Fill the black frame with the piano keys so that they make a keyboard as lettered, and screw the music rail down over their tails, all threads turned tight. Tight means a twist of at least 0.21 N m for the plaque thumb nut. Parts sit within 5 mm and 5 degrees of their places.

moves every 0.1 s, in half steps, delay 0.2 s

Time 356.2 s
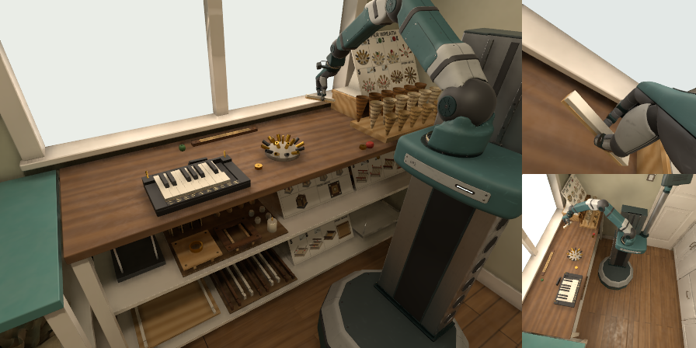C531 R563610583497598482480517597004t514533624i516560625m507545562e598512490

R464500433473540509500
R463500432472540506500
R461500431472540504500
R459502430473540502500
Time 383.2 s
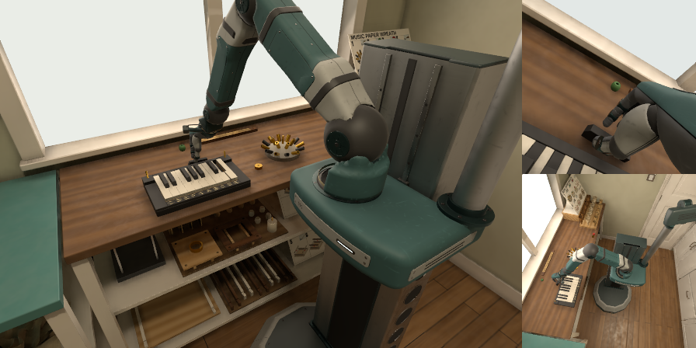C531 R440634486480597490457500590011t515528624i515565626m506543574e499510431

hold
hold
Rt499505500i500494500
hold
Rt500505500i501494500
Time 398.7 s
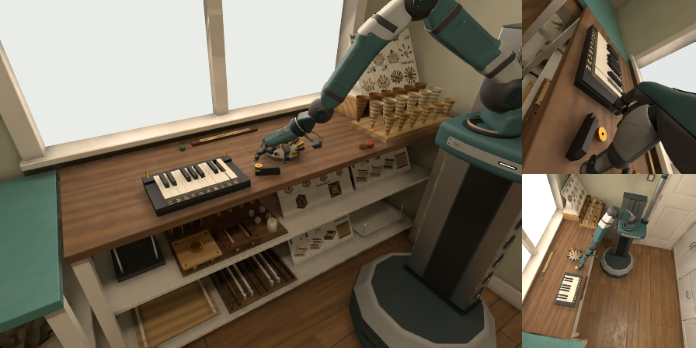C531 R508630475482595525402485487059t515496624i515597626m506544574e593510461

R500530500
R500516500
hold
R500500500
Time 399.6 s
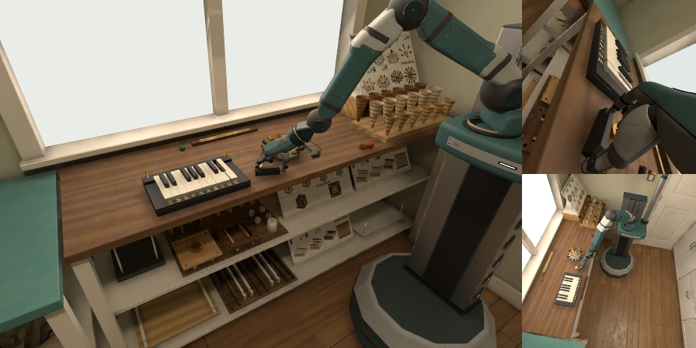C531 R508636475482595525402485487047t515504624i515589626m506544574e590514462

Rt500508500i500493500
Rt500509500i500491500m500500497
Rt501509500i501491500m500500497
R500498500i501491500m500500497
R500486500m500500497
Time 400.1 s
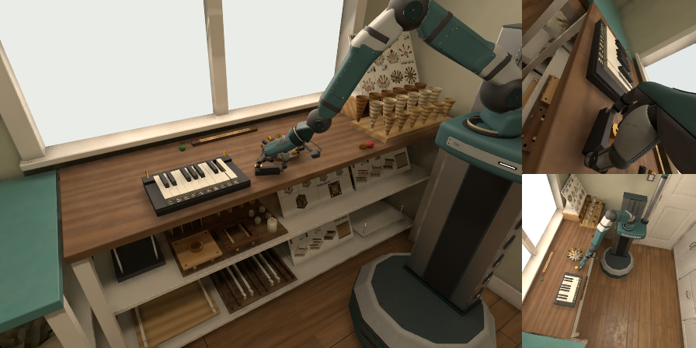C531 R508636475482595525402485487044t515506624i515588625m506544570e590514462

R500470500m500500497
R500452500
R500444500499500497500m500500497
R500448500
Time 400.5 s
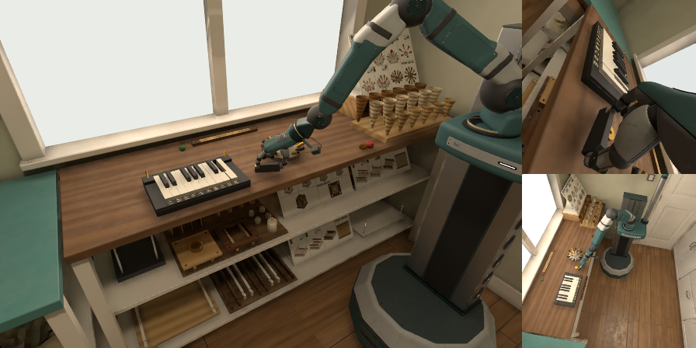C531 R508630475482595525402485487044t515506624i515588625m506544567e593510461

R500458500m500500497
R500476500
hold
Rm500501499
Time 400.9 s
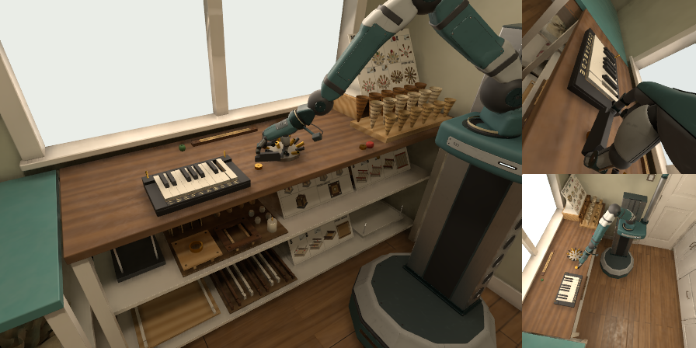C531 R508621475483595525402486487044t515506624i515588625m506544564e597504461

R500500500
hold
B503500500
B508500500
B514500500
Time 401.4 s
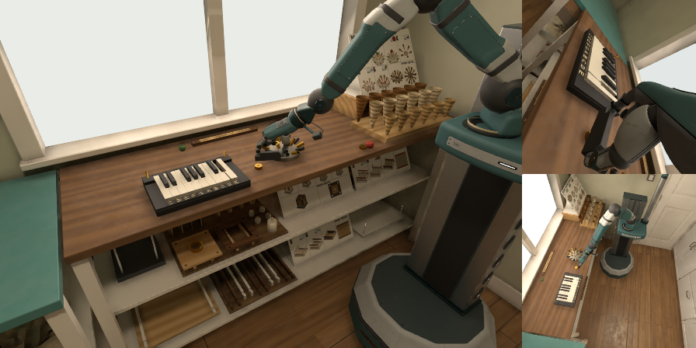C531 R507621475483595525402486487045t515506624i515588625m506545563e597504460

B520500500
B526500500
B532500500
B537500500
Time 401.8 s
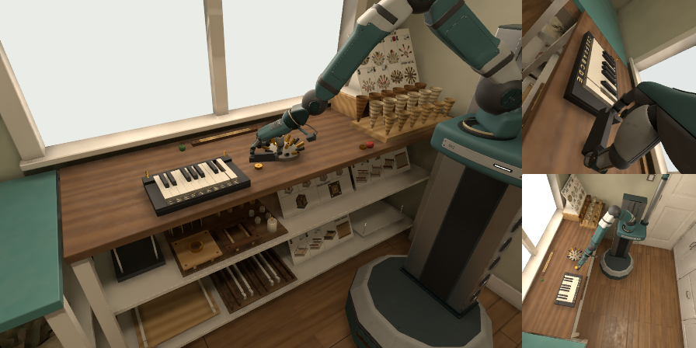C531 R500621471483595525402486487045t515506624i515588625m506545563e590504456

B542500500
B547500501
B552500501
B556500500
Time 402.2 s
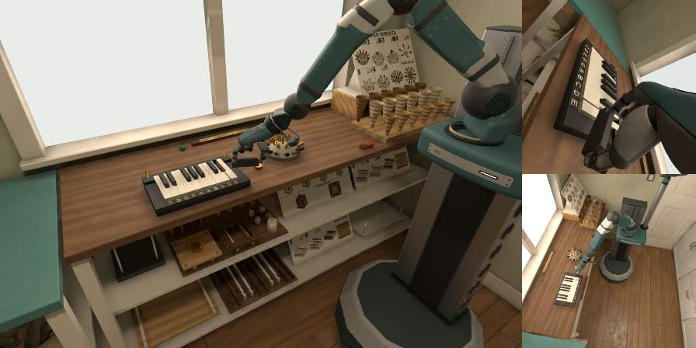C531 R485621462483595525402486487045t515506624i515588625m506545563e574504447

B559500500
B562500500
B566500501
B568500501
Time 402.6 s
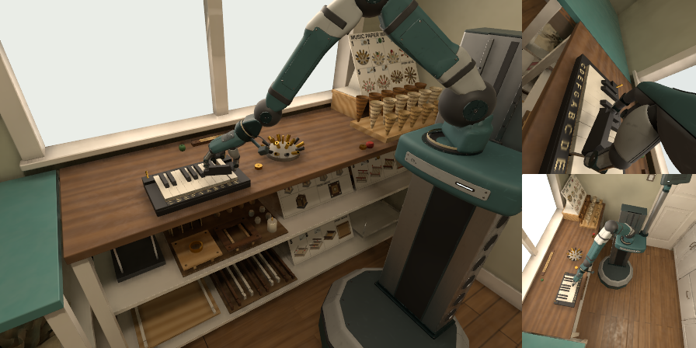C531 R463621448483595525402486487045t515506624i515588625m506545563e552504433

B570500500
B572500500
B573500500
B573500501
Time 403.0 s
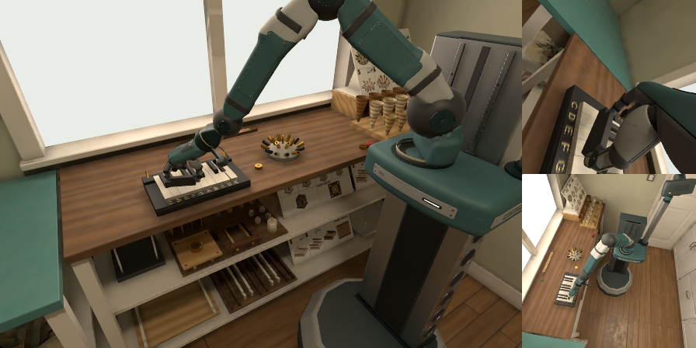C531 R436621432483595525402486487045t515506624i515588625m506545563e526504418

B573500501
B573500501
B572500500
B570500500
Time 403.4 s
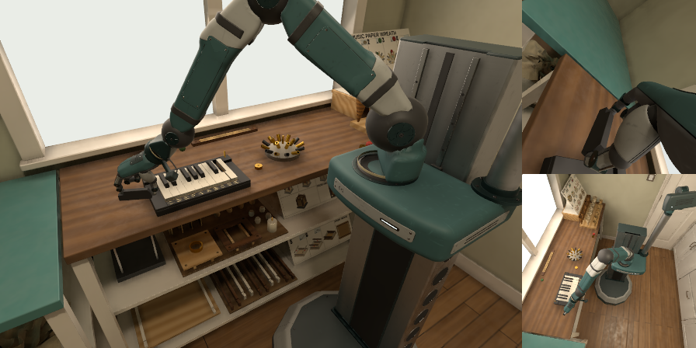C531 R409621415483595525402486487045t515506624i515588625m506545563e498504401

B568500500
B566500500
B563500501
B560500501
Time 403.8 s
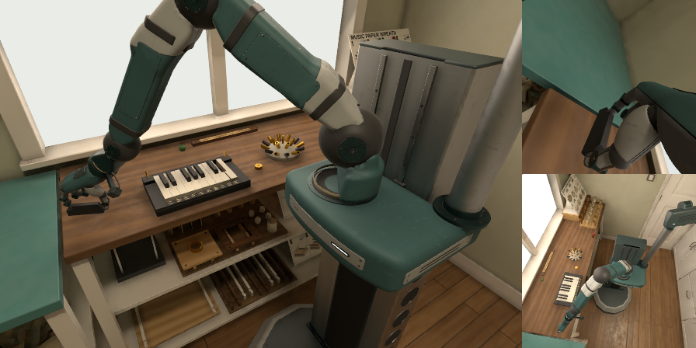C531 R383621400483595525402486487045t515506624i515588625m506545563e473504385

B556500500
B552500500
B548500500
B544500500
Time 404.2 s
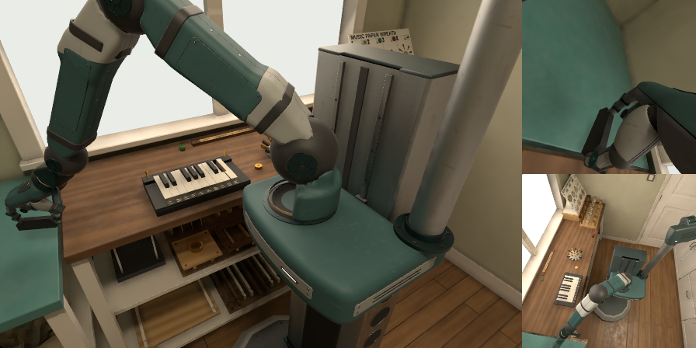C531 R361621387483595525402486486045t515506624i515588625m506545563e451504372

B538500500
B532500501
B527500500
B522500500
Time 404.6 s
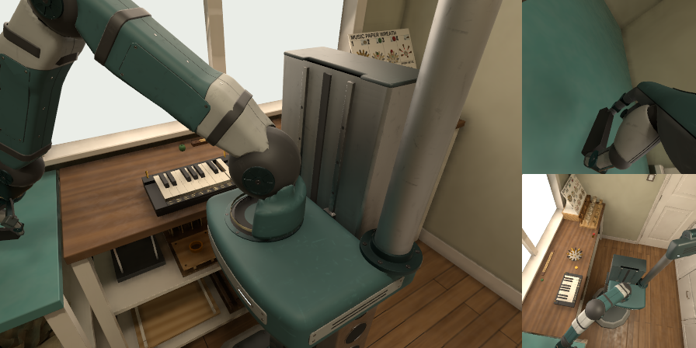C531 R347621377483595525402486486045t515506624i515588625m506545563e437504363

B516500500
B509500500
hold
hold
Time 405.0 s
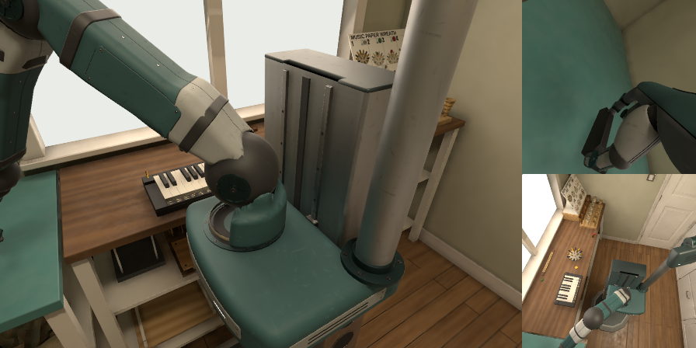C531 R340621374483595525402486486045t515506624i515588625m506545563e430504360

hold
hold
R523484517500504500500
R546472536500508500500
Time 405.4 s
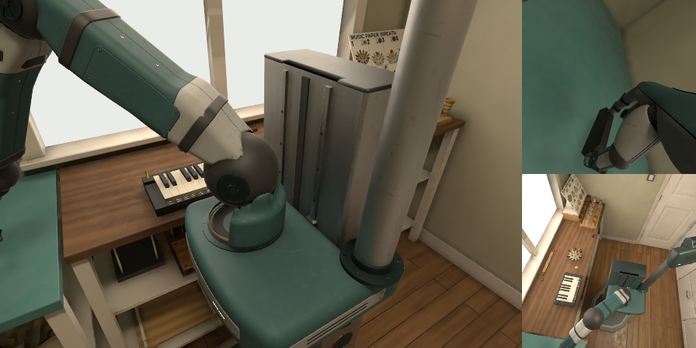C531 R341621374483595525402486486045t515506624i515588625m506545563e430504360

R566476553500512500500
R578492563500516500500
R584500569500518500500
R586500570500518500500
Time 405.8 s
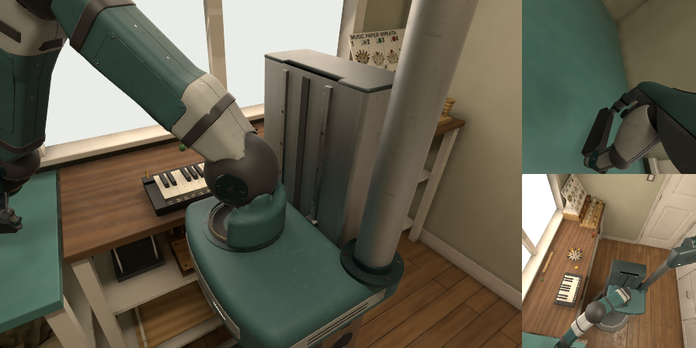C531 R354617384485595526401486495045t515506624i515588625m506545563e438497363

R586500570500520500500
R587500571499520497500
R587500571499522497500t499509500
R586500573500522500500
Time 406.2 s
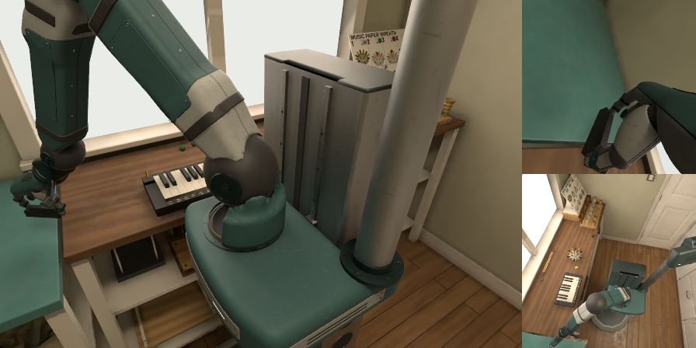C531 R373617398489595528401486510045t515506624i515588625m506545563e446493369

R586500573500524500500
R586500573501524498500
R588500574501524498500
R589500573501526498500
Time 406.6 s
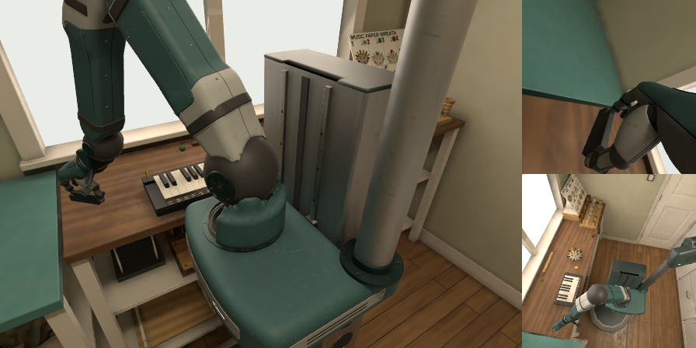C531 R391617413494595529405486527045t514506624i515588625m506545563e454490375

R589500573500528500500
R588500574500528500500t501509500
R590500575501528498500
R590500575501528498500
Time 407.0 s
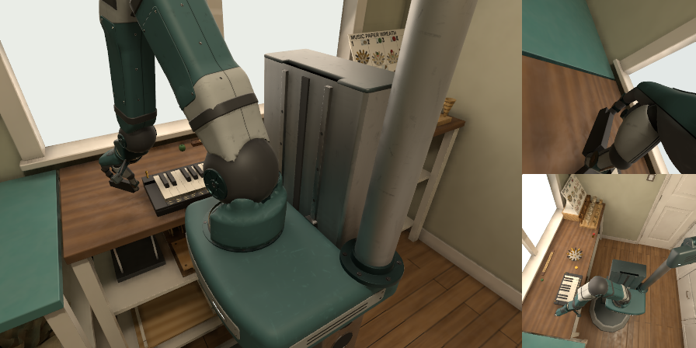C531 R410617428499596529412486545045t514506624i515588625m506545563e461488380

R591500574501528498500
R591500574500528500500
R591498574500528500500
R591498574501528498500
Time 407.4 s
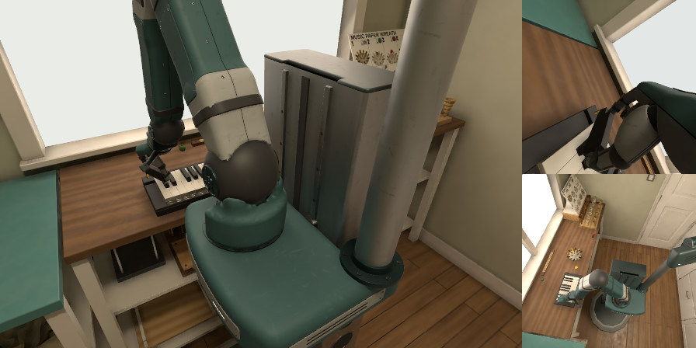C531 R428617443506596529423486562045t514506624i515588625m506545563e468488386

R591500574501528498500
R591500574500528500500
R592500572501526498500
R588502570501524498500
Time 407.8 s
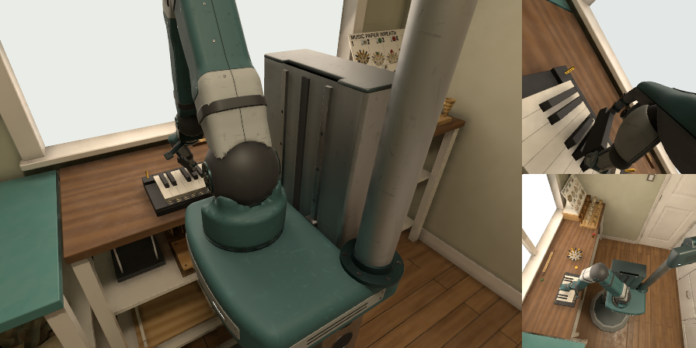C531 R447617458511596526438486577045t514506624i515588625m506545563e476489392

R571514556501520498500
R549526538501512498500t502509500
R527518521501506498500
R512506507
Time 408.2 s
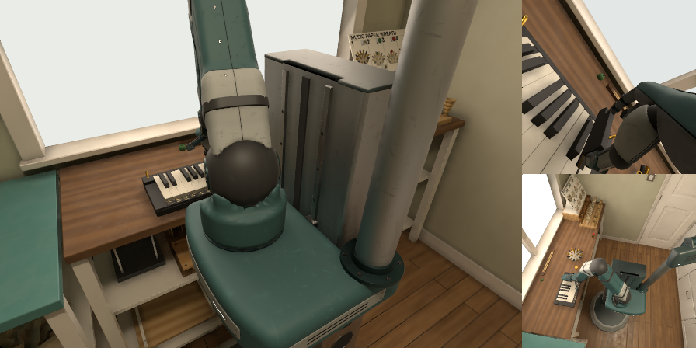C531 R461620469515596525449486585045t515506624i515588625m506545563e481492399

hold
hold
R507506504497500498500
R512512507492500495500
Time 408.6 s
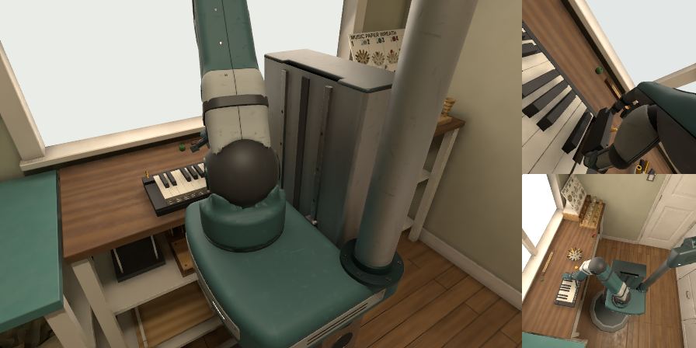C531 R463621470516596525449486585045t516506624i515587625m506545563e481493400

R510518506492500495500
R507520504495500497500
R503514502
hold
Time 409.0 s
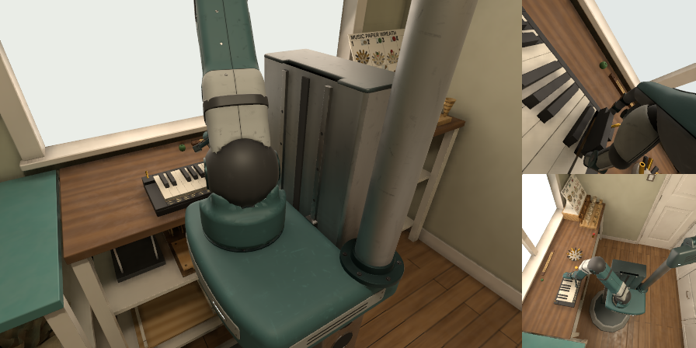C531 R465625471519596520449492586045t516506624i515587625m506545563e481495402

hold
hold
R498498499
R498498499497500501500
R498502499
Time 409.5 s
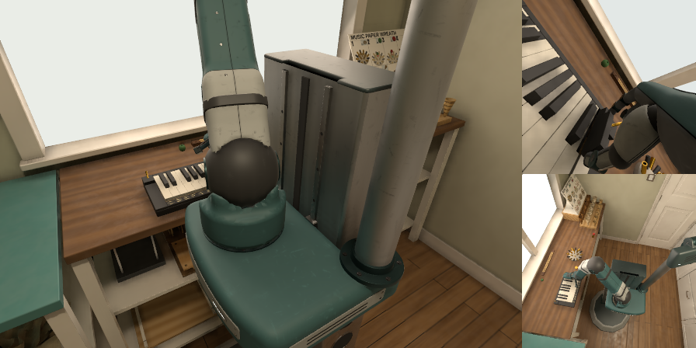C531 R465625471519596520449492586045t516506624i515587625m506545563e481495403

R499508502500500500500
R498508503
R497504505
R498502503t499510500
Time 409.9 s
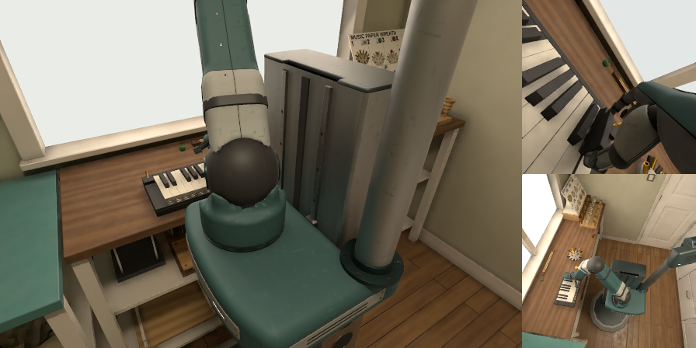C531 R465626471519596519449493586045t516506624i515587625m506545563e481496404

R499506502
R500508500
R501510498
R501508498
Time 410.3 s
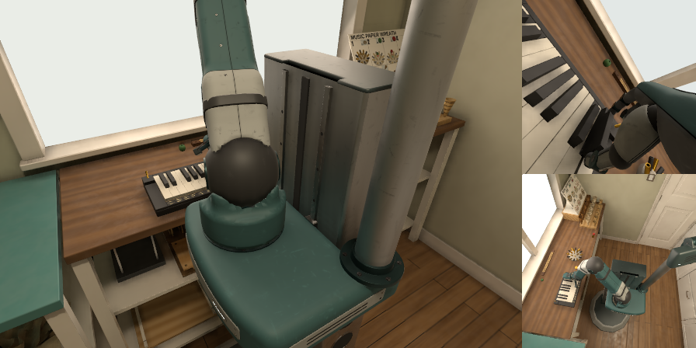C531 R464627472519596519449493586045t515506624i515587625m506545563e481497405

R501506498502500501500t501507500i500494500
Rt500502500i500498500
Rt500499500i500501500
Rt500496500i500503500
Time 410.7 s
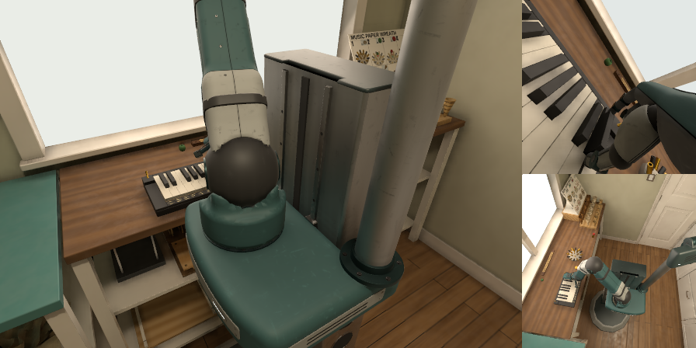C531 R465629471518596520449492586045t515506624i515588625m506545563e481498406

Rt500494500i500504500
hold
hold
Rt500497500i500501500
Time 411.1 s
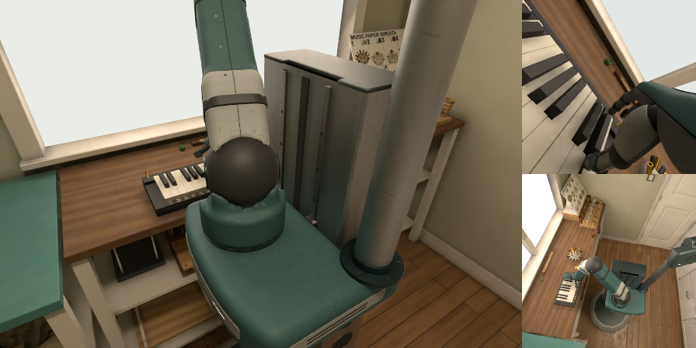C531 R465629471518596519449492586052t515502624i515593625m506545563e481498406

R498498499t500497500
R497480501
R497462508t500494500i500506500m500499503
R489464540497506505500t500488498i500513498m500499507
R479480579495510508500m500499508
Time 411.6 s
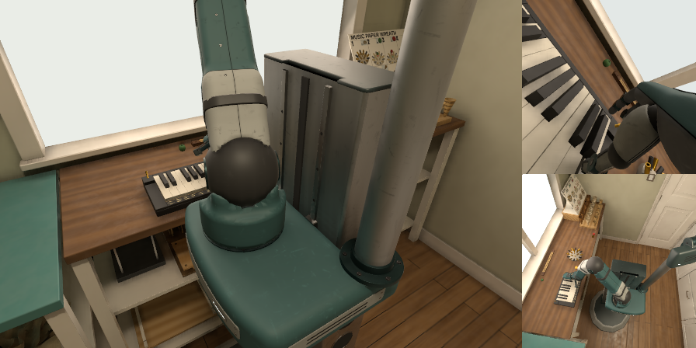C531 R464625472518596519449492586056t514498624i515595625m506545563e481495403

R473494599492512509500m500499507
R472498601491514511500m500500505
R472496601493514512500t501499500
R471498602494514510500
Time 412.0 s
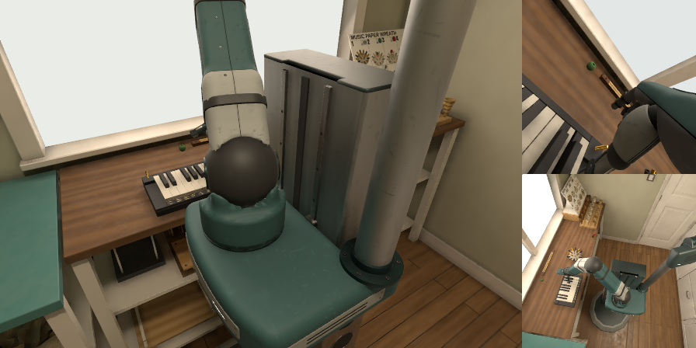C531 R459622491513598512458495590071t514488623i515606623m506543572e480501409

R471500602494514510500m500500501
R472500601494514510500m500500501
R472498598494514510500
R474500594494514510500
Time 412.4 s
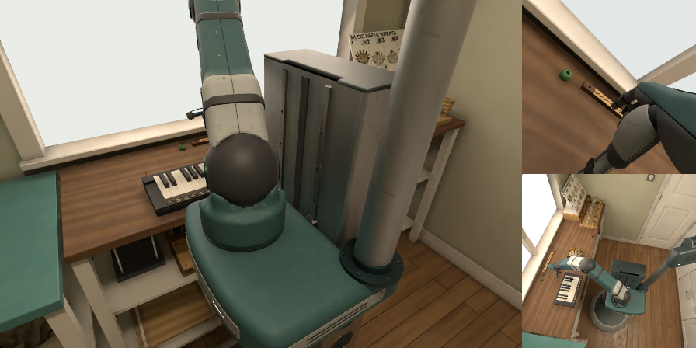C531 R452622513506600505468498595072t515487623i515606623m506543574e478514419

R478500580496512510500
R483500560498508506500
R490500531501504503500
R496500510
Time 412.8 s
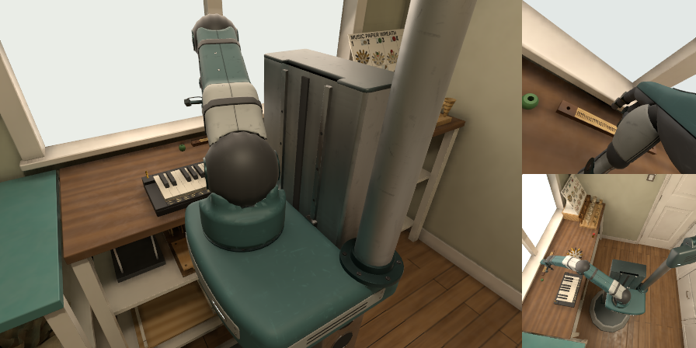C531 R447622530501600499476501597072t515487623i515606623m506543574e476529427

hold
hold
hold
hold
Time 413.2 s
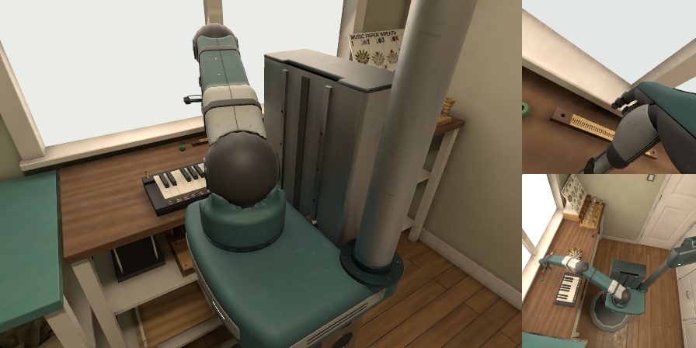C531 R447622531500600500477500597072t515487623i515606623m506543574e475531427

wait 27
B495500500
B482500499
B468500499
B463500499
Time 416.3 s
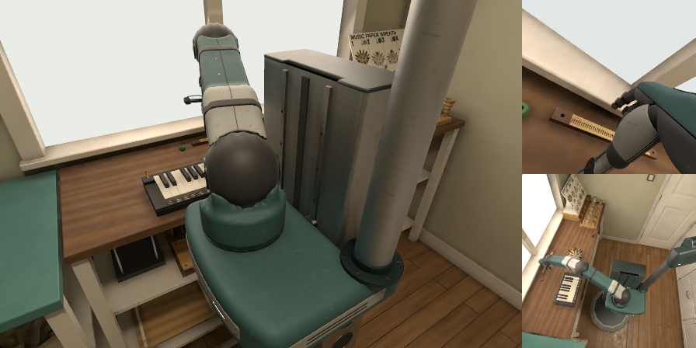C531 R448622532500600500477500597072t515487623i515606623m506543574e478530429

B470500499
B485500499
R495498497500500500500
hold
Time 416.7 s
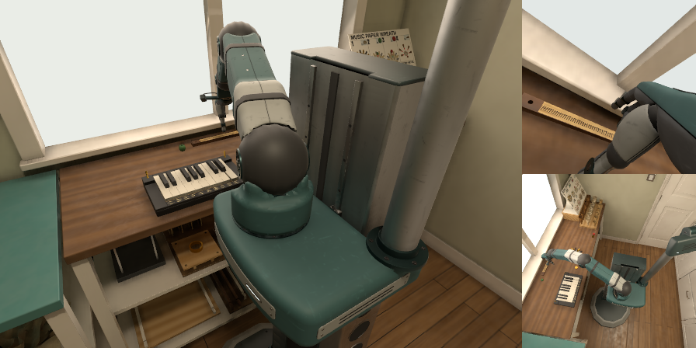C531 R461622540500600500477500597072t515487623i515606623m506543574e489531435

hold
hold
hold
R498500499
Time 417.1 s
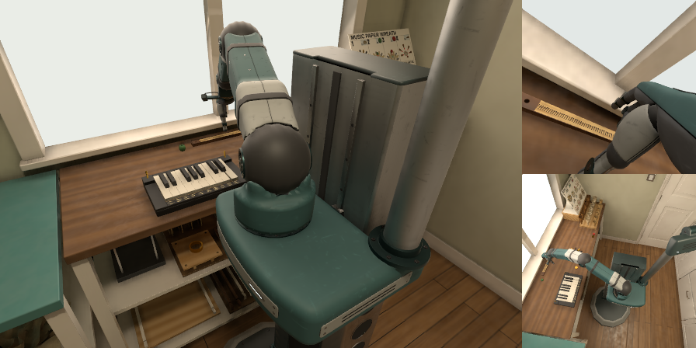C531 R461622540500600500478500597072t515487623i515606623m506543574e489530435

hold
hold
hold
R502518501
R504534500
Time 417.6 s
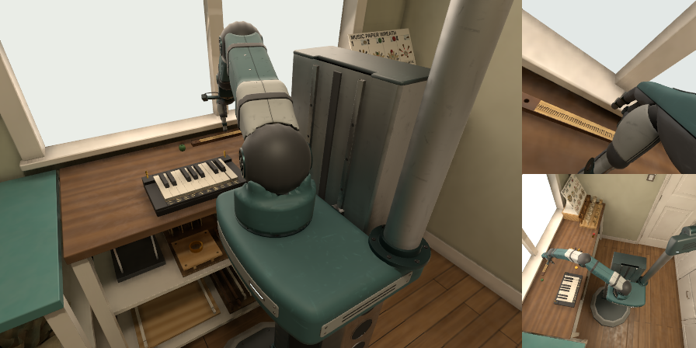C531 R460622540500600500477500597072t515487623i515606623m506543574e489531435

R503540499
R500534500
R500520500
hold
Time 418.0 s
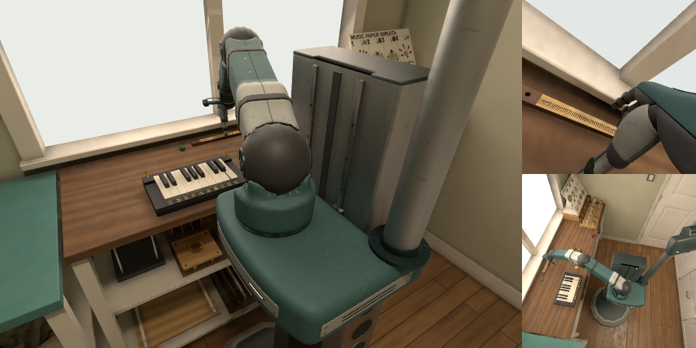C531 R461629540500600500478500597072t515487623i515606623m506543574e489535437

hold
R501500498500500500500
R500500500
hold
hold
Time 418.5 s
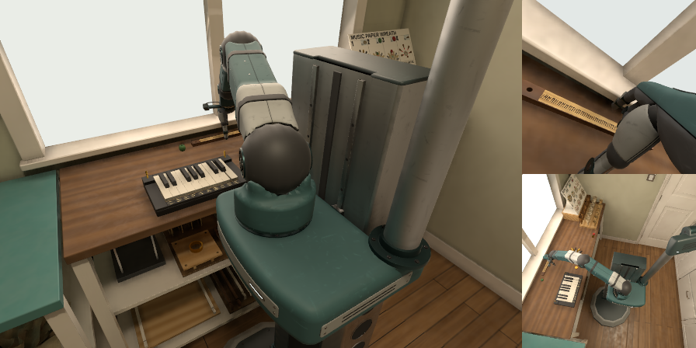C531 R461630540500600500478500597072t515487623i515606623m506543574e489536437

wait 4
R500502500
R500520500
R497538501
R497540501
R501530498
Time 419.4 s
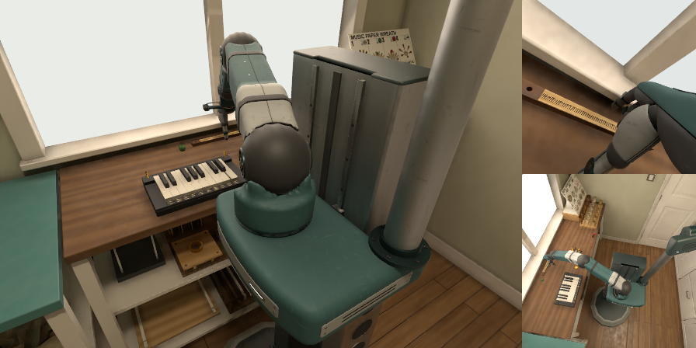C531 R461633540500600500478500597072t515487623i515606623m506543574e488539438

R510516485
R518504471500502500500
R521500466
R519498470500502500500
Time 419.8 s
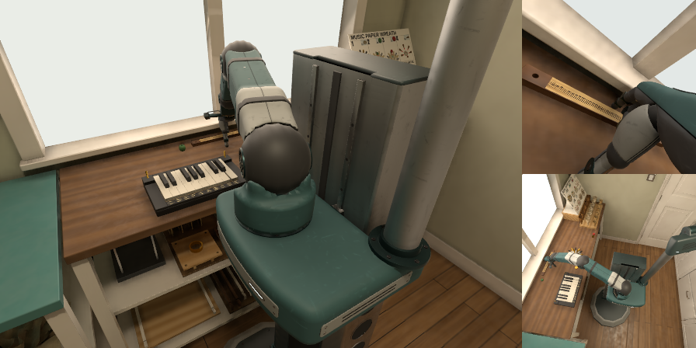C531 R462639538500600500478500597072t515487623i515606623m506543574e489538437

R510492485
R500482500
R497464505
R499446502
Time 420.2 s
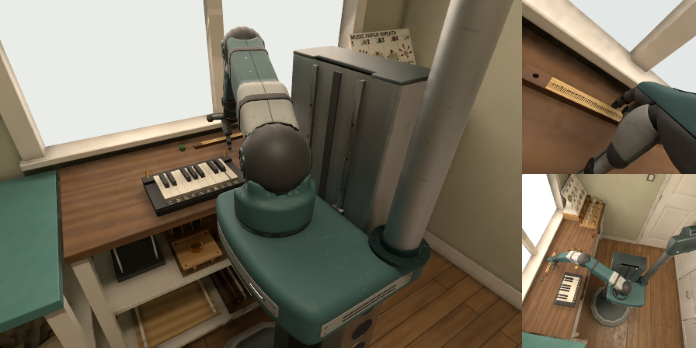C531 R465638533500600500479500598072t515487623i515606623m506543574e490532436

R500428500
R500416500
R500424500
R500442500
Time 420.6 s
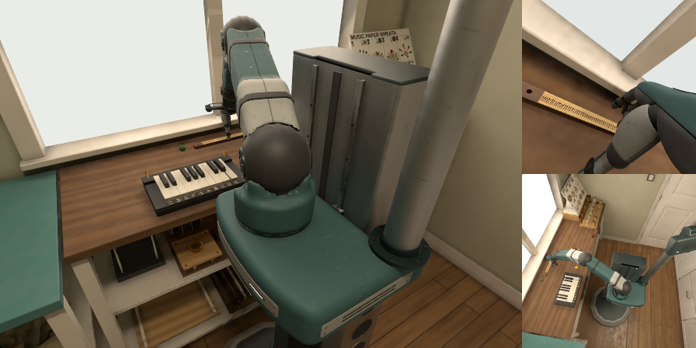C531 R465625533500600500479500598072t515487623i515606623m506543574e490524432

R500470500
R500490500
hold
hold
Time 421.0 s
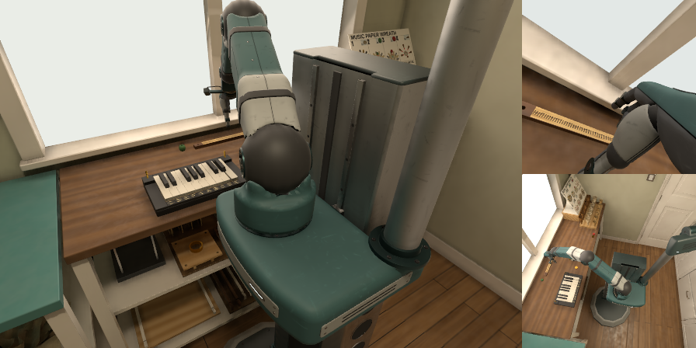C531 R465614533500600500479500598072t515487623i515606623m506543574e491519430

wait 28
Rm500500501
Ri502500500m499502515
Ri504500501m498517537
Ri505500501m498548547
Ri504500501m499558535
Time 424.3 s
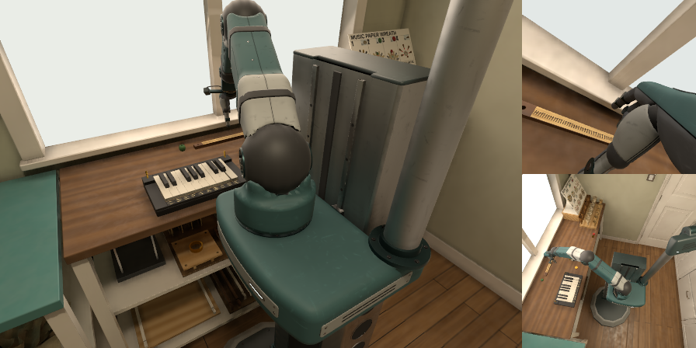C531 R465614533500600500479500598072t515487623i516606623m505543583e491519430

Rm500542514
Rm500521501
Rm500510499
Rm500506500
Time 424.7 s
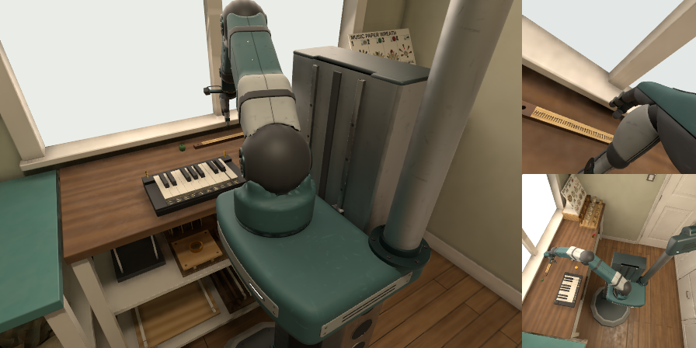C531 R465614533500600500479500598096t515487623i521606624m504599625e491519430

hold
R494504501501496498500t500517501i500485501m500487500
R485510505503486492500t500518501i500484501m500487500
R474518507506478487500t500516501i500486500m500488500
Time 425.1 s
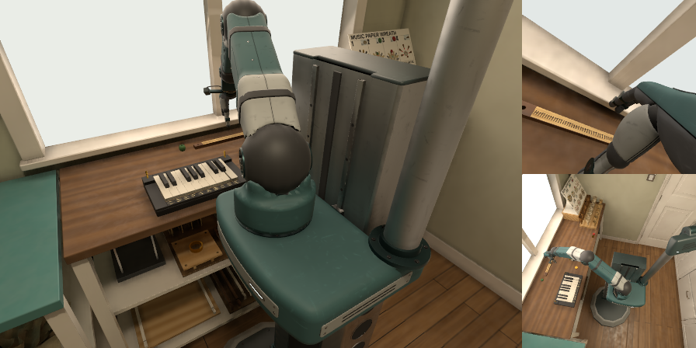C531 R465615533500600500479500598096t515488623i521606624m504606625e491520430

R468524510507474485500t500514500i500489500m500488500
R466528509506472483500t500514500i500487500m500488500
R466532509506470483500t500513500i500487500m500488500
R470540507507474485500t500504500i500495500m500488500
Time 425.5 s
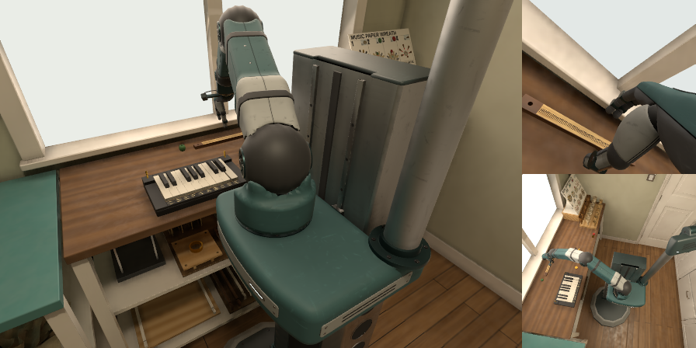C531 R459619535510599505462499593063t516509624i521586625m504588625e487526433

R481554504505484492500t500502500i500495500m500495500
R492550502t500502500m500495500
R496526500501498498500t500502500m500501500
Rm500498500
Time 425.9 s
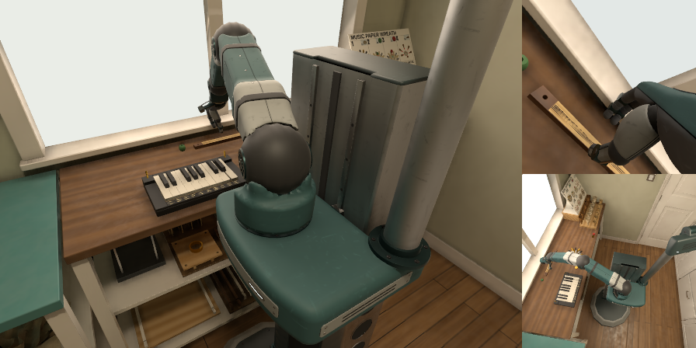C531 R454629537518598510448500586044t516517624i521576625m504576625e484534435

Rt500502500i500498500
Rt500501500i501500500
R500510500
R498528499i500501500
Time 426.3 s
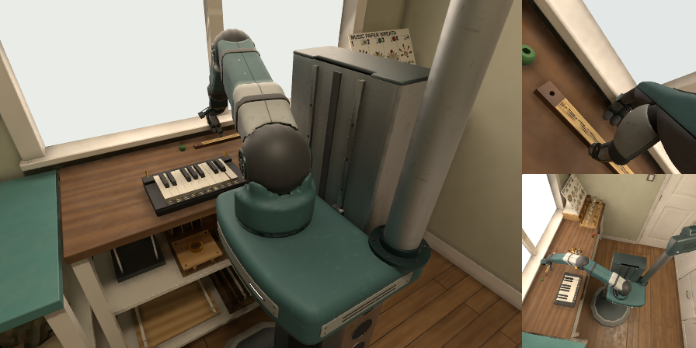C531 R454630537518598511448500585040t516519624i521573625m504575625e484534435

R498538499
R500536500
R501526498
hold
